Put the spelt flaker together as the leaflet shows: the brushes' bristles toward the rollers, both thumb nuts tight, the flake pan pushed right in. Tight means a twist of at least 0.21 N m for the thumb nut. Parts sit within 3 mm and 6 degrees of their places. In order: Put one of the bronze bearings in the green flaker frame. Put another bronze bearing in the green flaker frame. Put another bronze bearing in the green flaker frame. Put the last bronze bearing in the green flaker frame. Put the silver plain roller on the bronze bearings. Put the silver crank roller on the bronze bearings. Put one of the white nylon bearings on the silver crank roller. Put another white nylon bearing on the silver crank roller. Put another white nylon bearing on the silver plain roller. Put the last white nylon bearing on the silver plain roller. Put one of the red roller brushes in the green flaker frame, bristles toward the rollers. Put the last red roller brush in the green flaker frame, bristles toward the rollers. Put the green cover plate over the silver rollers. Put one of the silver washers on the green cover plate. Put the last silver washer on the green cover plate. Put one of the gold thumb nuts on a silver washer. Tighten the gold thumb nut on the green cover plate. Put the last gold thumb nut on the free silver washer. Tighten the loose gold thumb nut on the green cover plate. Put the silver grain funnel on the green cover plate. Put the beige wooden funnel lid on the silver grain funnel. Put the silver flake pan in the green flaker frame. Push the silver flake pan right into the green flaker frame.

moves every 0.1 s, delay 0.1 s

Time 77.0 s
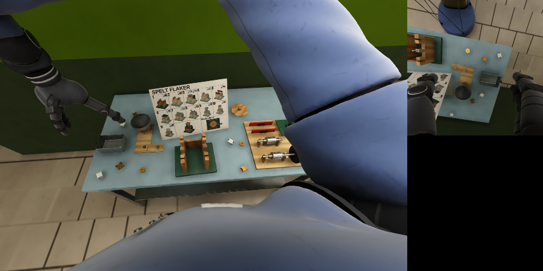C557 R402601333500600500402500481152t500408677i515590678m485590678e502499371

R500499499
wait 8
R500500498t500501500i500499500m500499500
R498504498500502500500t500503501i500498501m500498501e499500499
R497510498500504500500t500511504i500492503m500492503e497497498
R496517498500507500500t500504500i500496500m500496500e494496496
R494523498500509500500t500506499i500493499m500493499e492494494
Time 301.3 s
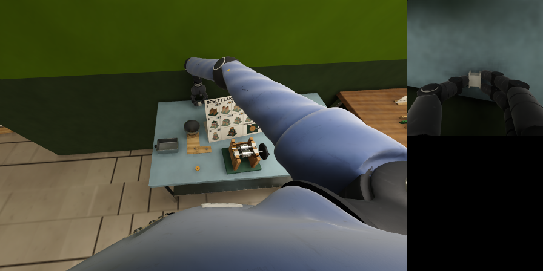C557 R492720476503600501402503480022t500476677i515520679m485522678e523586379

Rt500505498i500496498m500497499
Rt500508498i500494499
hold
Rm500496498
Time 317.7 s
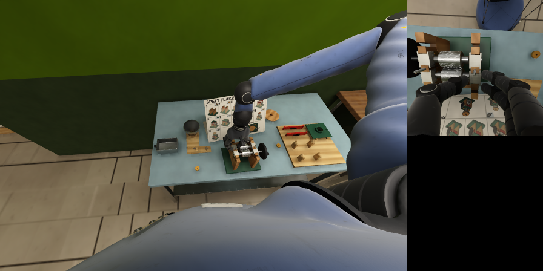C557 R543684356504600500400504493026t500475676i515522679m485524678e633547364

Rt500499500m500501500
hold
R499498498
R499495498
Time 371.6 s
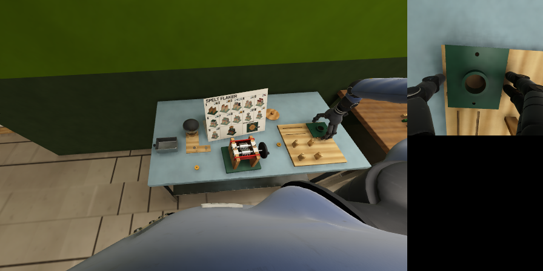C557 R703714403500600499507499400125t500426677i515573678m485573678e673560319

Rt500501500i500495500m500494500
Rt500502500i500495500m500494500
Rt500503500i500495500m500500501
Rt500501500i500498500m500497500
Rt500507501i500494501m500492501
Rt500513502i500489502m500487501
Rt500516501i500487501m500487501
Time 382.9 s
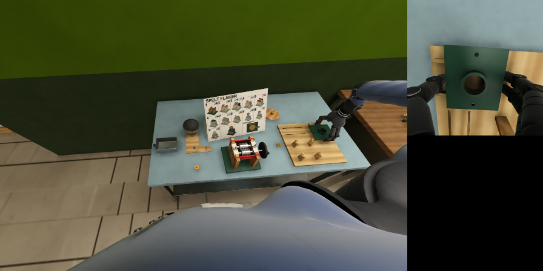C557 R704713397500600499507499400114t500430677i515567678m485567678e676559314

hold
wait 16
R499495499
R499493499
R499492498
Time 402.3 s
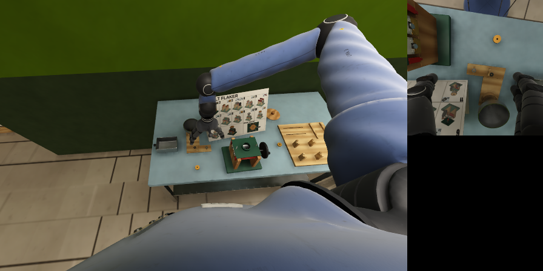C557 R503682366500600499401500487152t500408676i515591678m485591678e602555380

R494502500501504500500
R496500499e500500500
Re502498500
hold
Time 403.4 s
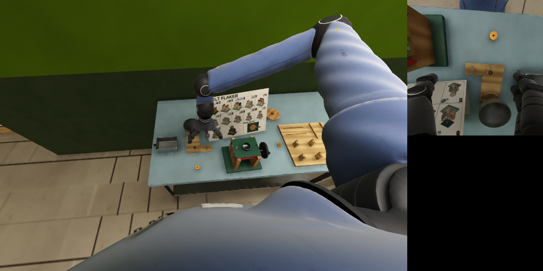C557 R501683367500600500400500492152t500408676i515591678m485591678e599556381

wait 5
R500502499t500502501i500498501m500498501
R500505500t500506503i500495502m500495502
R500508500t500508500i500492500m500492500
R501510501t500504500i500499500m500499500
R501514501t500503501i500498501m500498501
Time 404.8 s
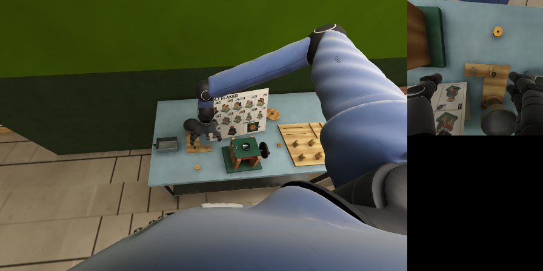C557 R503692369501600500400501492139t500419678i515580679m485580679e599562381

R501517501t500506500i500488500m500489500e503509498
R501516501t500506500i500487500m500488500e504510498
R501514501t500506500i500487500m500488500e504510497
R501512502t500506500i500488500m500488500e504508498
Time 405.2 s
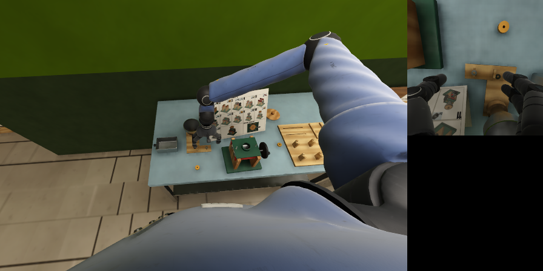C557 R503700370500600500400500492116t500428677i515566678m485568678e599567380

R501509501t500507499i500488500m500488500e504506498
R500508499t500508500i500488500m500488500e504507498
R499504500t500509500i500488495m500488498e503503499
Rt500509500i500488490m500488493
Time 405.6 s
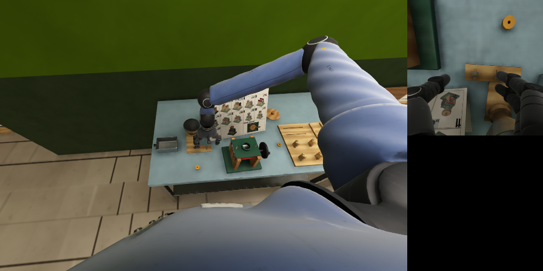C557 R504705371500600500400500492094t500436677i515552678m485554678e599570379

Rt500509500i500487483m500488488
R500498499500500500500t500509500i500488487m500487485
R500499499t500511494i500489492m500489488
Rt500512490i500497498m500490494
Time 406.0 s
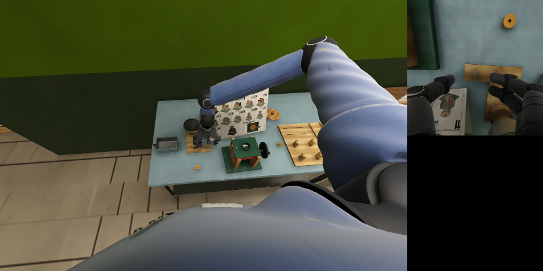C557 R504706371500600500400500492066t500447677i515535663m485537667e599570379

Rt500512486i500496499m500498498
Rt500512487m500497500
Rt500510491
Rt500508496
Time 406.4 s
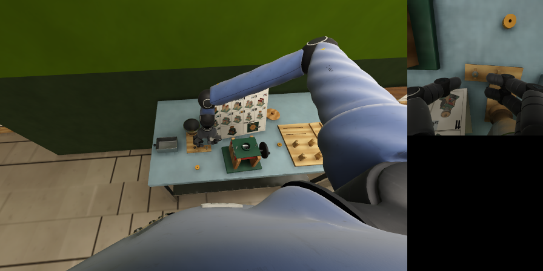C557 R504706371500600500400500492044t500463663i515529660m485530660e599570379

Rt500496504i500498499m500497499
Rt500493504i500499500m500499499
Rt500502499
Rt500510495i500499499m500498499
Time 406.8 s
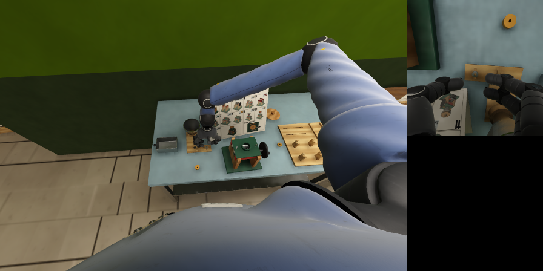C557 R504706371500600500400500492040t500465662i515527660m485527660e599570379

Rt500504496i500500501m500501500
Rt500502499
Ri500501501m500501501
hold
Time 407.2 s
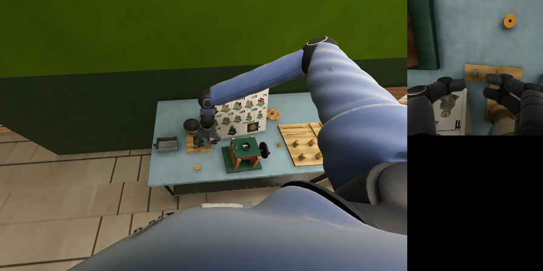C557 R504706371500600500400500492035t500470659i515528661m485527660e599570379

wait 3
R497499499500498500500
R495499499500495500500t500501500i500499500
R492499499500493500500m500499500
R490499499500491500500
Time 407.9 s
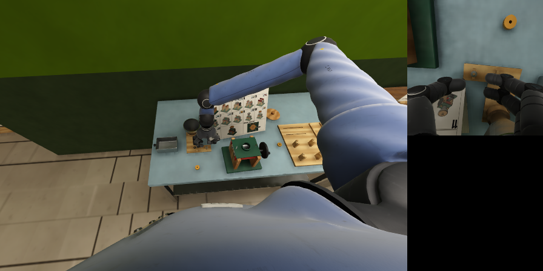C557 R503706371500600500401500488034t500471659i515528660m485527660e598570380

R488499500500487500500t500503499i500498499m500498499
R486500500500485500500t500502500i500498500m500498500
R486500500500485500500t500502499i500497499m500498499
R486500500501485500500t500502500i500498500m500498500e485496505
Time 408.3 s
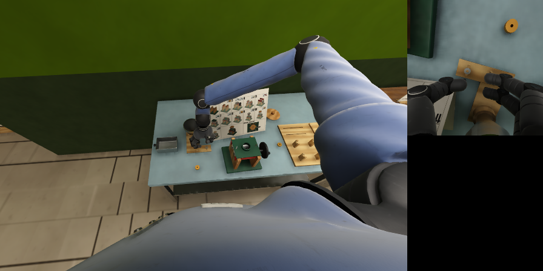C557 R498706371500600499405500469030t500473658i515526660m485526660e593570381

R485499500501484500500t500501499i500498499
R485499500500484500500t500502500i500498500m500498500
R485499500500485500500
R486500500500485500500t500502501m500498501
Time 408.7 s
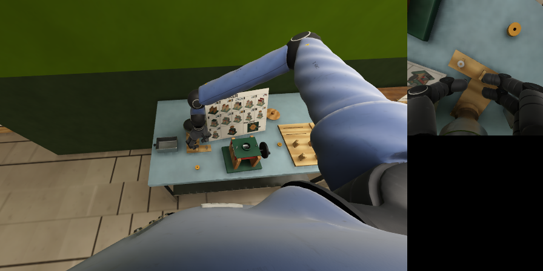C557 R492706372500600500415500447026t500475658i515523660m485524660e586568384

R485500500500484500500t500501500i500499500m500498500
R485500500500485500500t500501500i500499500
R487502500500487500500t500502499i500498499m500498499
R490504500500490500500t500499500i500500501m500500501e489500502
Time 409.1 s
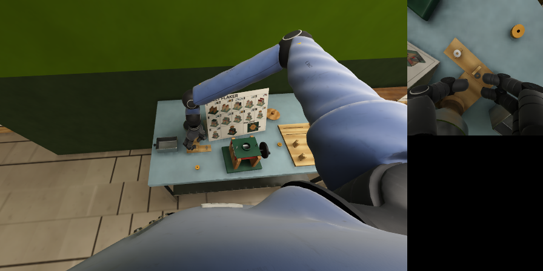C557 R486707372500600500429500429023t500476658i515522660m485522660e579567385

R493507500501494500500t500502499i500498499m500497499e493502501
R495509500t500500501i500500501m500500501e496506499
R497510499e498508499
R498508500
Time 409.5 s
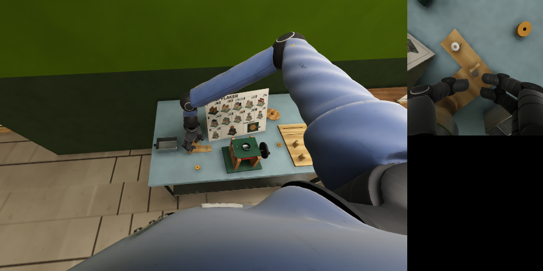C557 R483712373500600500435500424021t500477658i515521660m485521660e575569386

R499506500m500501500
R499502500
R499501498
hold
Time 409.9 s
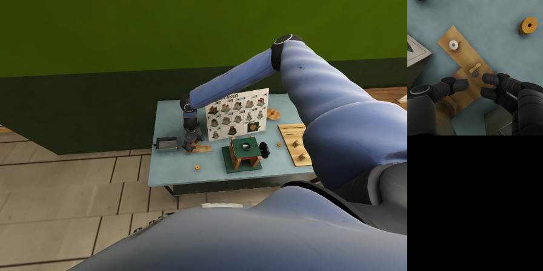C557 R483713373500600500435500424022t500477659i515522660m485522660e574570385

hold
hold
R500500499499499501500
R500502499499498501500
R500503500498497501500
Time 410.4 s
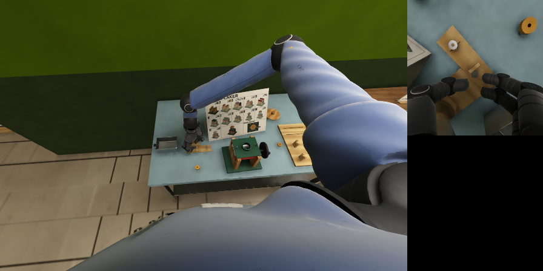C557 R483714373500600500435500424022t500477659i515522660m485522660e575571385

R499504500498496502500
R499504500498496502500
R500505499
R500504500499499500500
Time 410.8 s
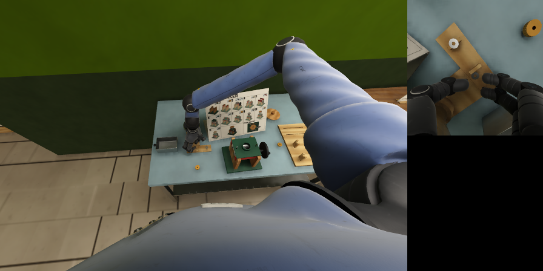C557 R483716373497600497439496421022t500477659i515522660m485522660e576572385

R499504500500499500500
R498503499
R499503498
hold
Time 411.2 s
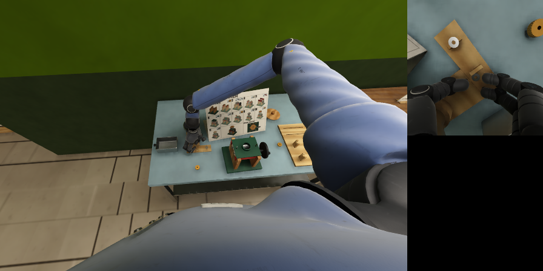C557 R483718374497600496440495420022t500477659i515522660m485522660e576574385

R500500499
hold
hold
R499499499
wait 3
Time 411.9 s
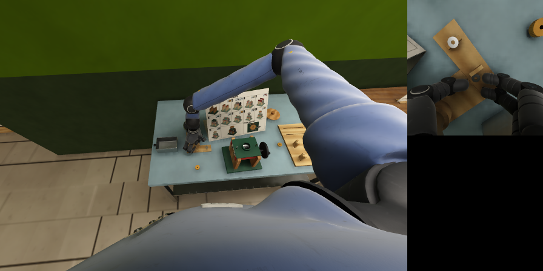C557 R483719374497600496440495420022t500477659i515522660m485522660e576574384

R499500498
hold
R499500499
R499500499
hold
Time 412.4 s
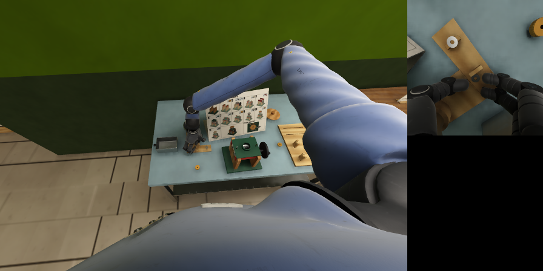C557 R483719373497600496440495420022t500477659i515522660m485522660e576574384

R500500499
R500500499
R499500499
R499500499
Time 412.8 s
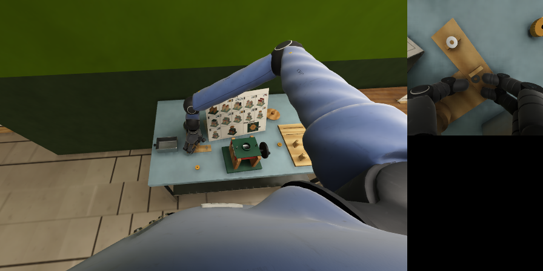C557 R483720373497600496440495420022t500477659i515522660m485522660e576575384

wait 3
R499500498501500499500
hold
R499499499501500499500
hold
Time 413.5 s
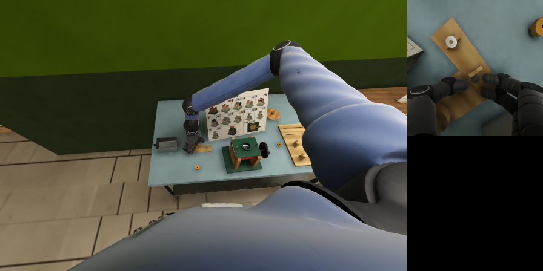C557 R483720373498600497441497420022t500477658i515522660m485522660e575575384

R500500499
hold
Rt500499501
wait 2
R499499499501500500500t500498501
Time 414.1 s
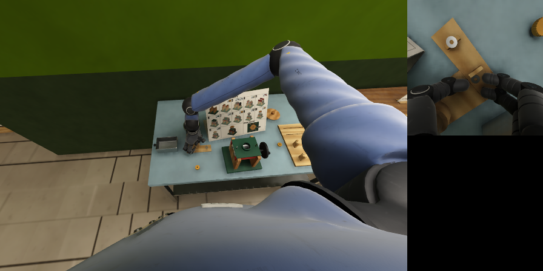C557 R483720373499600498440497420022t500478658i515522660m485522660e574575385

R499500499502500499500
R499500499503500498500
hold
hold
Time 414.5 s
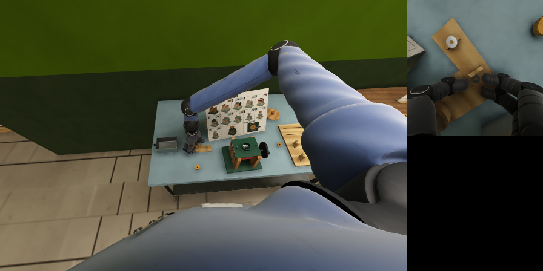C557 R483720374500600501441501420023t500476659i515522660m485521660e573575385

hold
hold
R499500499500500500500
hold
Rt500500501
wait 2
R499499499t500505500i500495500m500495500
hold
Rt500505499i500495500m500495500
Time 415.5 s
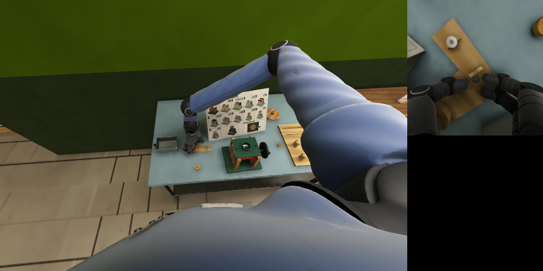C557 R483720374500600501440501420021t500477659i515521660m485521660e572575385

Rt500504500i500495500m500495500
R499500498i500495500m500495500
Rt500503500i500495500m500495500
R500500499t500499500i500500499m500495500
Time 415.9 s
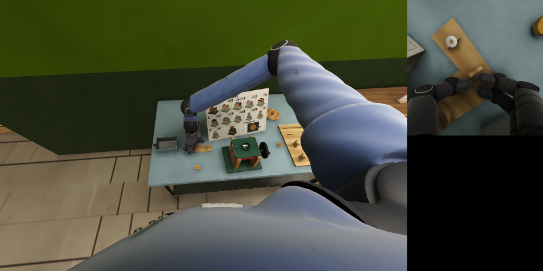C557 R483720373500600500440501420010t500482659i515515660m485514660e572575385

Ri500500499m500495500
Rm500495500
Rt500502499i500498500m500501500
Rt500504498i500497499m500500499
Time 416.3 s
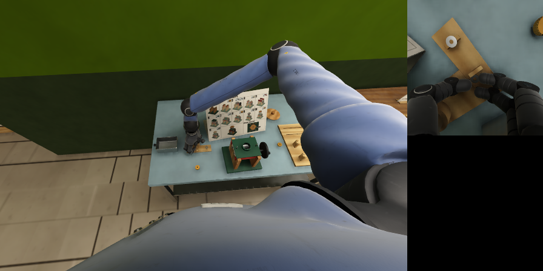C557 R483720373500600500440501420007t500482658i515515660m485509660e572575385

hold
R499499499t500504499i500496499
hold
hold
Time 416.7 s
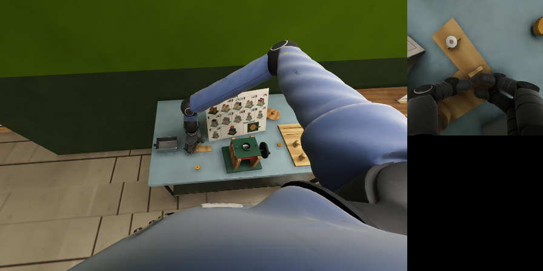C557 R483720374500600500440500420007t500483658i515515660m485509659e572575385

hold
hold
R499498499
R499497499
R500495499
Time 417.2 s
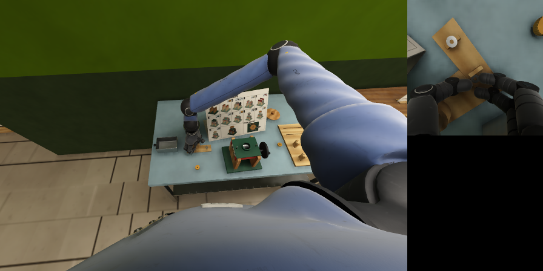C557 R483720374500600500440501420006t500483659i515515661m485509659e572575385

R500493498
R499492498
R499493499
R499494500
